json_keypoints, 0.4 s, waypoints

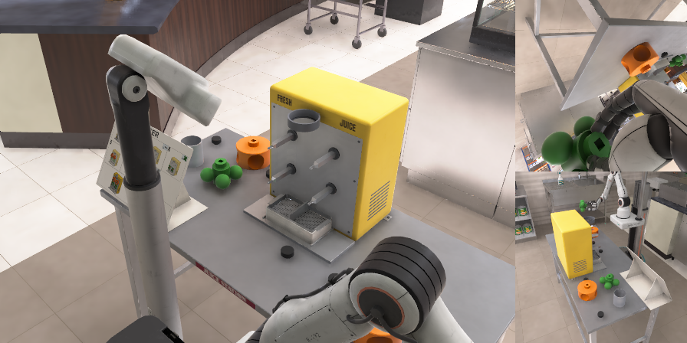R 388 -364 217, 98 -20 7, 21 82 -53, 34, tips 19 40 176, 34 95 178, 8 96 178, -14 61 79, -31 59 72. Base. Camera -383 -394 1135, 59 58 -56, 69 -72 -1
{"arm": {"points": [270.9, -340.0, 208.6, 382.6, -386.1, 231.4, 393.7, -341.7, 202.7], "thumb": [19.2, 40.2, 175.9], "index": [33.6, 94.7, 178.0], "middle": [8.4, 96.3, 177.5], "ring": [-14.0, 61.1, 79.3], "little": [-31.2, 59.5, 72.0]}, "base": [0.0, 0.0, 0.000]}

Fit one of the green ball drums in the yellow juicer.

{"arm": {"points": [271.2, -339.7, 208.7, 384.3, -380.0, 228.3, 392.5, -347.6, 207.3], "thumb": [23.1, 78.1, 161.9], "index": [31.0, 73.0, 171.2], "middle": [8.2, 82.2, 172.6], "ring": [-14.2, 61.4, 79.0], "little": [-30.2, 58.5, 72.6]}, "base": [5.1, 62.3, 0.002]}
